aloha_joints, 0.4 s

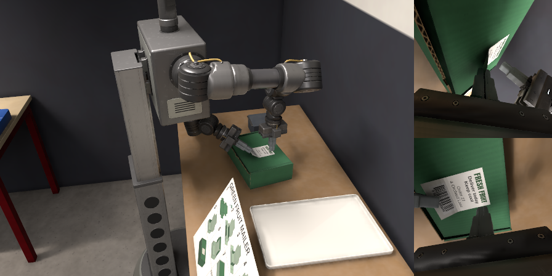R joints 85 3 -122 97 -59 -9 92, 430 -54 906, -1 0 -100, 100 3 -1, 0. L joints 14 20 -97 112 60 -40 -65, 340 -16 891, 72 -48 -50, 58 2 81, 0. Torso joints 882. Base. Camera -151 -1258 1835, 20 81 -55, 96 -27 -5
[0.239, 0.348, -1.700, 1.959, 1.054, -0.706, -1.130, 0.00, 1.475, 0.046, -2.128, 1.699, -1.027, -0.156, 1.608, 0.00, 0.882, 0.000, 0.000, 0.000]

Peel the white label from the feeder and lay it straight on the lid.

[0.238, 0.348, -1.700, 1.963, 1.057, -0.711, -1.134, 0.00, 1.415, -0.045, -2.126, 1.570, -1.025, -0.150, 1.589, 0.00, 0.882, 0.000, 0.000, 0.000]
